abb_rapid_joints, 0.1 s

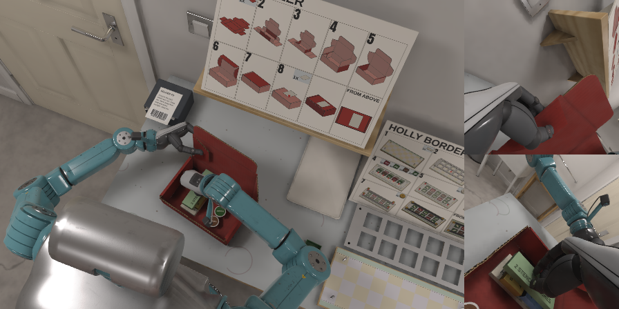R joints 52 20 -69 111 48 -68 -6, 379 43 931, 15 -2 -99, 14 99 1, 8, tips 15 35 125, 21 57 125, 4 59 125. L joints 21 35 -32 98 118 -32 15, 470 67 1018, -15 -99 0, -99 15 9, 2, tips 16 -32 122, 22 -49 123, 5 -50 123. Torso joints 360. Base. Camera 9 -245 2281, 35 17 -92, 44 -90 0
T_ROB_R: MoveAbsJ [52.0,20.5,-69.4,111.4,47.6,-67.6,-6.1], vmax, fine, tool0;
T_ROB_R: g_MoveTo 8.2;
T_ROB_R: Set_thumb [15.4,34.9,124.5];
T_ROB_R: Set_index [21.1,57.2,125.2];
T_ROB_R: Set_middle [3.8,59.0,125.3];
T_ROB_L: MoveAbsJ [21.2,35.3,-32.2,97.8,117.7,-31.5,14.6], vmax, fine, tool0;
T_ROB_L: g_MoveTo 2.0;
T_ROB_L: Set_thumb [16.0,-32.2,122.0];
T_ROB_L: Set_index [22.0,-48.7,122.7];
T_ROB_L: Set_middle [5.2,-49.7,122.9];
Set_torso [360.0];
Set_base [0.0,0.0,0.0];

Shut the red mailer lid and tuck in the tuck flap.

T_ROB_R: MoveAbsJ [51.5,20.5,-70.0,110.5,46.8,-67.4,-6.4], vmax, fine, tool0;
T_ROB_R: g_MoveTo 14.3;
T_ROB_R: Set_thumb [15.7,34.5,124.6];
T_ROB_R: Set_index [22.0,68.8,128.0];
T_ROB_R: Set_middle [3.8,58.8,125.2];
T_ROB_L: MoveAbsJ [21.3,35.4,-32.0,97.5,117.9,-31.8,14.4], vmax, fine, tool0;
T_ROB_L: g_MoveTo 0.0;
T_ROB_L: Set_thumb [19.0,-58.2,111.0];
T_ROB_L: Set_index [18.0,-26.7,111.7];
T_ROB_L: Set_middle [5.2,-35.7,116.9];
Set_base [-0.1,0.1,0.0];
